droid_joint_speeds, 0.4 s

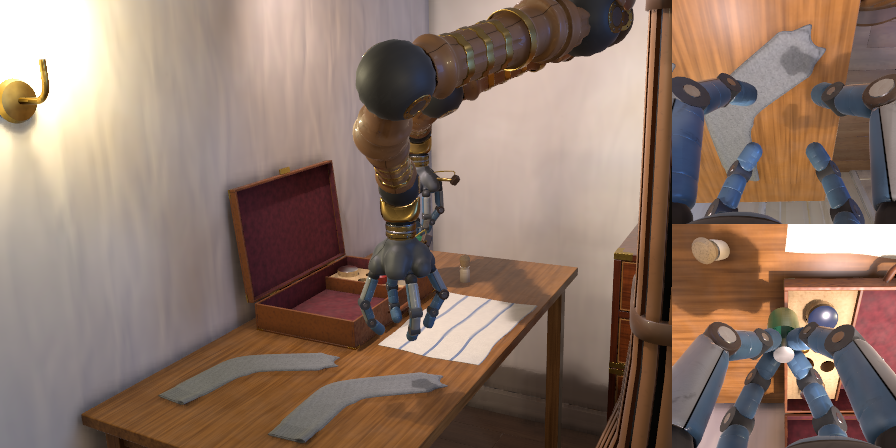R joints -48 75 114 113 114 75 72, 556 -305 960, -1 0 -100, 80 59 -1, 15, tips 0 -18 178, 17 0 179, 0 17 179, -18 -1 179. L joints 66 85 -135 131 53 -62 112, 406 302 929, 0 0 -100, -82 -58 0, 80, tips 0 50 179, 49 0 179, 0 -49 179, -49 0 179. Torso joints 523. Base. Camera -35 1590 1484, 40 -88 -25, -92 -40 -5

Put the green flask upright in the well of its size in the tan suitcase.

[0.21, 0.04, -0.16, -0.64, -0.27, -0.10, 0.48, 1.00, 0.000, 0.000, 0.000, 0.000, 0.000, 0.000, 0.000, 0.000, 0.000, 0.000, 0.000, 0.000, 0.00, 0.00, 0.00, 0.00, 0.00, 0.00, 0.00, 0.59, 0.000, 0.000, 0.000, 0.000, 0.000, 0.000, 0.000, 0.000, 0.000, 0.000, 0.000, 0.000, 0.001, 0.000, 0.000, 0.000]
